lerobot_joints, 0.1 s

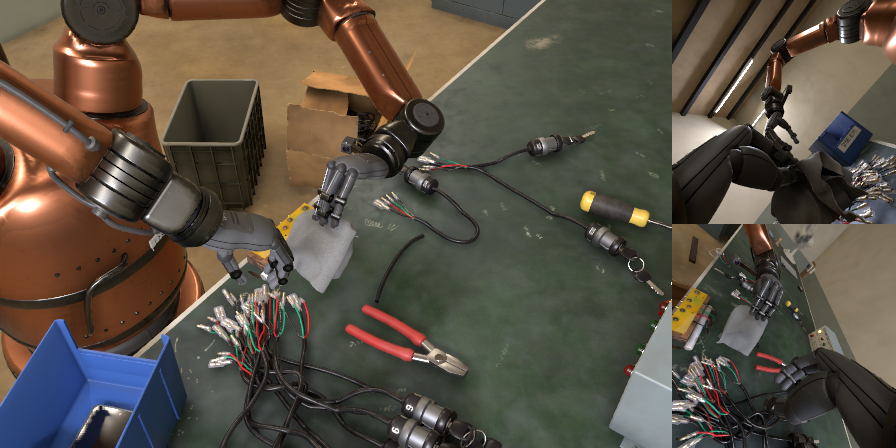R joints -8 37 3 107 18 15 -65, 503 -16 163, 0 -1 -100, 58 81 0, 20, tips 13 23 104, 17 55 105, 3 56 106, -11 56 102. L joints 56 76 53 81 14 70 -119, 477 138 125, 0 -82 -57, 0 57 -82, 0, tips 11 -29 106, 18 -40 105, 4 -41 106, -11 -38 102. Torso joints 79. Camera 933 -371 755, -47 55 -69, 79 61 -5
{"right_j1.pos": -7.7, "right_j2.pos": 36.8, "right_j3.pos": 3.4, "right_j4.pos": 106.5, "right_j5.pos": 18.3, "right_j6.pos": 15.0, "right_j7.pos": -65.1, "right_grip.pos": 25, "right_thumb_x.pos": 12.7, "right_thumb_y.pos": 23.0, "right_thumb_z.pos": 104.5, "right_index_x.pos": 17.5, "right_index_y.pos": 55.2, "right_index_z.pos": 105.0, "right_middle_x.pos": 3.3, "right_middle_y.pos": 55.9, "right_middle_z.pos": 105.7, "right_ring_x.pos": -10.6, "right_ring_y.pos": 56.1, "right_ring_z.pos": 102.1, "left_j1.pos": 56.4, "left_j2.pos": 75.7, "left_j3.pos": 53.0, "left_j4.pos": 80.9, "left_j5.pos": 14.4, "left_j6.pos": 69.7, "left_j7.pos": -118.7, "left_grip.pos": 0, "left_thumb_x.pos": 11.3, "left_thumb_y.pos": -29.3, "left_thumb_z.pos": 105.5, "left_index_x.pos": 18.1, "left_index_y.pos": -39.9, "left_index_z.pos": 104.8, "left_middle_x.pos": 4.2, "left_middle_y.pos": -40.6, "left_middle_z.pos": 106.3, "left_ring_x.pos": -10.8, "left_ring_y.pos": -38.4, "left_ring_z.pos": 102.4, "t1.pos": 78.6}

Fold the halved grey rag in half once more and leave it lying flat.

{"right_j1.pos": -7.7, "right_j2.pos": 36.8, "right_j3.pos": 3.4, "right_j4.pos": 106.5, "right_j5.pos": 18.3, "right_j6.pos": 15.0, "right_j7.pos": -65.1, "right_grip.pos": 25, "right_thumb_x.pos": 12.6, "right_thumb_y.pos": 23.1, "right_thumb_z.pos": 104.5, "right_index_x.pos": 17.7, "right_index_y.pos": 55.7, "right_index_z.pos": 104.6, "right_middle_x.pos": 3.3, "right_middle_y.pos": 55.6, "right_middle_z.pos": 105.2, "right_ring_x.pos": -10.6, "right_ring_y.pos": 56.0, "right_ring_z.pos": 102.4, "left_j1.pos": 56.4, "left_j2.pos": 75.7, "left_j3.pos": 53.0, "left_j4.pos": 81.1, "left_j5.pos": 14.4, "left_j6.pos": 69.6, "left_j7.pos": -118.8, "left_grip.pos": 0, "left_thumb_x.pos": 14.2, "left_thumb_y.pos": -51.3, "left_thumb_z.pos": 97.6, "left_index_x.pos": 15.9, "left_index_y.pos": -29.0, "left_index_z.pos": 99.9, "left_middle_x.pos": 3.7, "left_middle_y.pos": -33.8, "left_middle_z.pos": 102.9, "left_ring_x.pos": -10.8, "left_ring_y.pos": -39.1, "left_ring_z.pos": 102.2, "t1.pos": 78.6}
